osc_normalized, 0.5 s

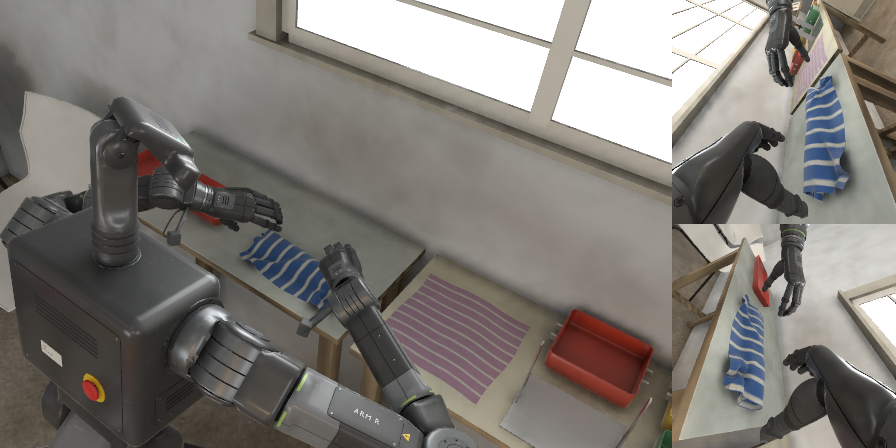R 447 -161 870, 61 4 -79, 35 88 32, 92, tips 15 -7 125, 21 100 125, 4 100 125, -12 101 121, -28 100 105. L 462 93 870, 59 -7 -80, -33 89 -32, 92, tips 15 7 124, 21 -101 126, 4 -101 126, -12 -100 122, -28 -100 105. Base. Camera -319 -608 1757, 65 41 -64, 58 -81 7

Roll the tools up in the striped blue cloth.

[0.091, 0.124, 0.085, 0.249, 0.333, -0.324, -0.91, 0.000, 0.000, 0.000, 0.000, 0.000, 0.000, 0.000, 0.000, 0.000, 0.000, 0.000, 0.000, 0.000, 0.000, 0.000, 0.081, -0.052, 0.044, -0.187, 0.304, 0.296, -0.92, 0.000, 0.000, 0.000, 0.000, 0.000, 0.000, 0.000, 0.000, 0.000, 0.000, 0.000, 0.000, 0.000, 0.000, 0.000, 0.000, 0.000, 0.000]
